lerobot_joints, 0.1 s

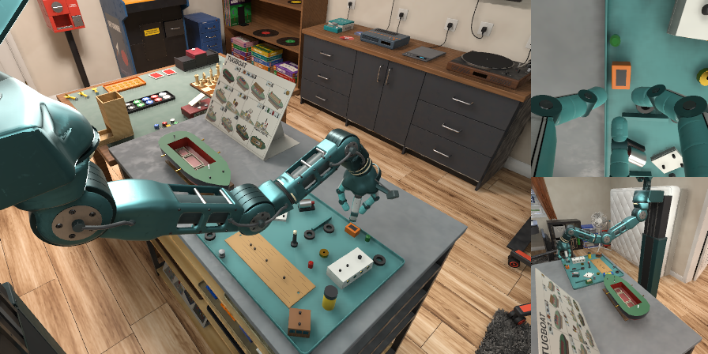R joints 8 54 61 -13 -77 -162, 686 -109 923, 0 0 -100, -89 46 0, 30, tips 0 -24 153, 20 12 152, -20 12 152. Torso joints 615. Base. Camera 64 -465 1586, 50 60 -63, 76 -65 0
{"j1.pos": 8.0, "j2.pos": 54.0, "j3.pos": 60.8, "j4.pos": -12.6, "j5.pos": -76.7, "j6.pos": -161.9, "grip.pos": 21, "thumb_x.pos": 0.0, "thumb_y.pos": -23.7, "thumb_z.pos": 152.6, "index_x.pos": 20.0, "index_y.pos": 11.5, "index_z.pos": 152.2, "middle_x.pos": -20.4, "middle_y.pos": 11.8, "middle_z.pos": 152.3, "t1.pos": 614.6, "forward.pos": 0.0, "left.pos": 0.0, "turn_left.pos": 0.0}

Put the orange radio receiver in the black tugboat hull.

{"j1.pos": 8.1, "j2.pos": 54.6, "j3.pos": 61.2, "j4.pos": -12.6, "j5.pos": -77.8, "j6.pos": -162.2, "grip.pos": 21, "thumb_x.pos": 0.0, "thumb_y.pos": -23.6, "thumb_z.pos": 152.0, "index_x.pos": 20.2, "index_y.pos": 11.8, "index_z.pos": 152.3, "middle_x.pos": -20.9, "middle_y.pos": 11.6, "middle_z.pos": 152.4, "t1.pos": 590.7, "forward.pos": 0.0, "left.pos": 0.0, "turn_left.pos": 0.0}
